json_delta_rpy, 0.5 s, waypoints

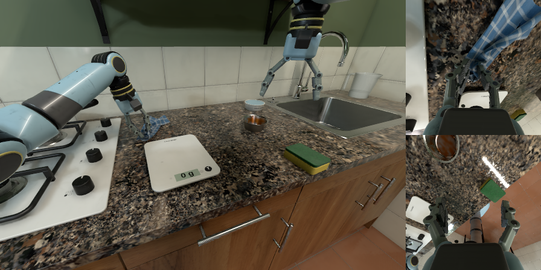R 642 6 170, 0 0 -100, 0 -100 0, 104. L 540 443 20, 21 -13 -97, 84 -49 25, 17. Head 24 29. Camera 156 38 289, 80 36 -48, 41 -91 0

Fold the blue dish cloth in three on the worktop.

{"right": {"position": {"x": -0.1, "y": -0.1, "z": 0.0}}, "left": {"position": {"x": 6.1, "y": 2.4, "z": 22.4}, "rotation": {"roll": 3.0, "pitch": 2.3, "yaw": -3.2}}}
